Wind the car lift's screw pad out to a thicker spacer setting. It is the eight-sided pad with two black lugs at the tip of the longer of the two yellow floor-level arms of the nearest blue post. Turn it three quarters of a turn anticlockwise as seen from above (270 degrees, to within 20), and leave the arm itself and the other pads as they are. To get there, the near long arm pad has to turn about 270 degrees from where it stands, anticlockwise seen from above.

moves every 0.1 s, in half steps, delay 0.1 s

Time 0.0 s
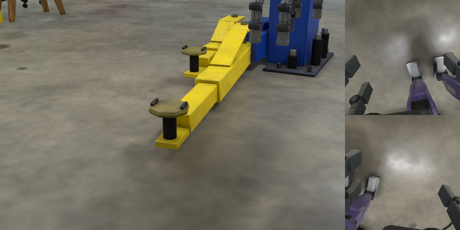C522 R599549552500600499549501587128e681480567 L554547465501600500549500587128e614513412

hold
R500506500 L500506500
R501522499e500520500 L501522499e501518499
R501540499e500538503 L501540499e500538500
R501550499499500499500e499546504 L501548499499500499500e500546500
R499546501e499542504 L499546501e499544501
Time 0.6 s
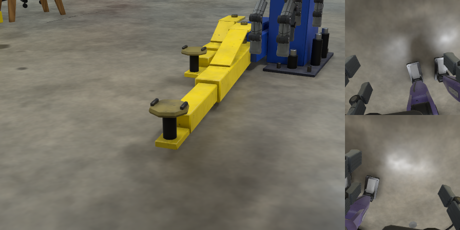C522 R599555551500600499549501587128e681484567 L555554465501600500549500587128e614517412

R499538501e499540504 L499538501e508542512
R499522501501500501500e500534508 L499524501501500501500e514540523
L499506501e511522518
hold
hold
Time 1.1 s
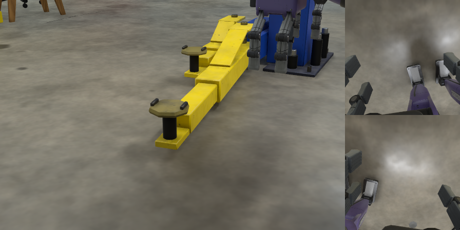C522 R599562552500600499549501587128e681494568 L554560465501600501549499587128e616527415

hold
hold
hold
R500500500 L493502507503506505500
L480502520508516512500e477502469
L475500531512526516500e457502449
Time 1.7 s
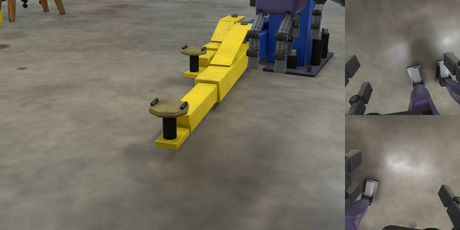C522 R599562552500600499549501587128e681493568 L554560466499600501551499586128e616527414

L477500535515530516500e453498442
L486502531513526512500e460496448
L494502519509516508500e477496466
Le492498485
hold
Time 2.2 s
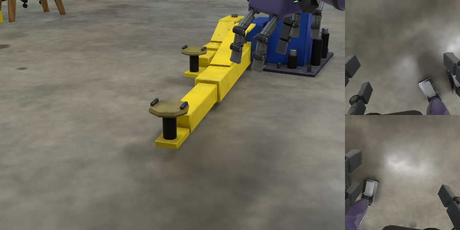C522 R599562552500600499549501587128e681493568 L549561474488598513569499573128e605527402

hold
R500502500 L500502500
R500510500e500510500 L500508500e500508500
R501522499e500524500 L501522499e500522500
R501534499e499536501 L501534499e499536499
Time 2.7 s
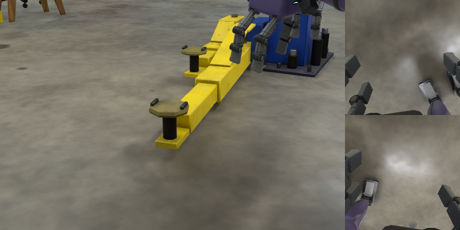C522 R599564552500600499549501587128e681496568 L549562474488598514569498572128e605529401

R500542500e499544501 L500542500e497544500
R500550500e499550501 L499550501e500546500
R500552500499500499500e497550500 L500552500e500546500
R500548500e499548501 L500550500e499544499
R499542501e499544501 L500544500e497544500
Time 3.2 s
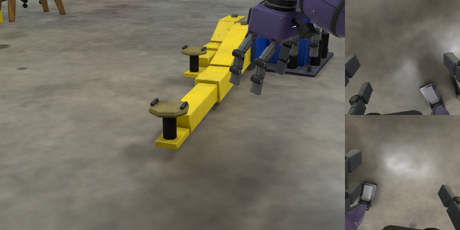C522 R599577552500600499549501587128e681509568 L549575474488598514569498572128e605541401

R499540501e499542504 L500540500e497544503
R500540500e499540504 L499538501e497544503
R500538500e500540503 L499538501e497542503
R499540501501500501500e501540501 L500540500e499540501
R500540500e501538501 L500538500e500538500
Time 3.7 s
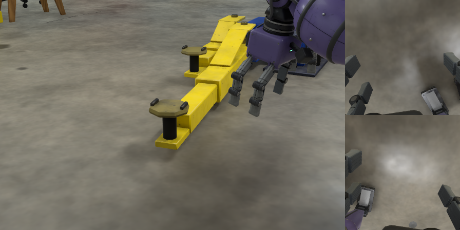C522 R599587552500600499549501587128e680518569 L549586474488598514569498572128e605551401

R500538500e500536500 L499536501e500536500
R499538501e499536499 L499538501e501532499
R499536501e500534497 L500538500e503528497
R500536500e500530497 L500536500e503526497
R500532500e501528496 L500532500e503524497
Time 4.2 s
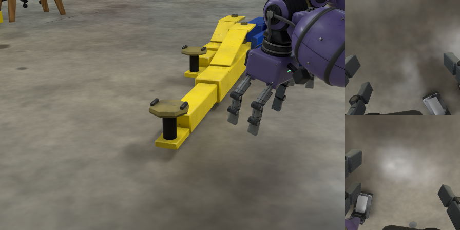C522 R599598552500600499549501587128e680528569 L549596474488598514569498572128e605560401

R500522500e501522496 L501522499e504518498
R501510499e503512497 L501512499e504508498
Le503502500
R500502500
hold
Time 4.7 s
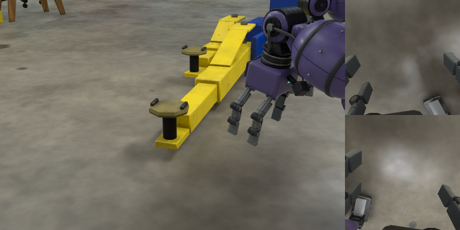C522 R599603552500600499549501587128e681533568 L549602474488598514569498572128e606564401

hold
L485498529504502504460
L468496560507504507460
L458496580510506509460
L452496593515506510500
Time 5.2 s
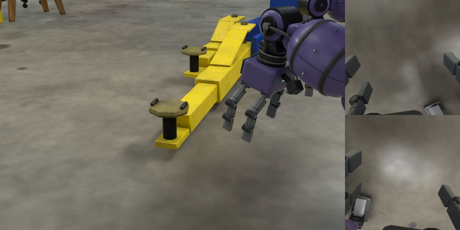C522 R599603552500600499549501587128e681533568 L545601480486598517570498571127e603565405

L452498596516506512460e443508543
L454500593515506513460e434504529
L454502588515506513460e446502530
L455504586516506512460
L457504582516506512460
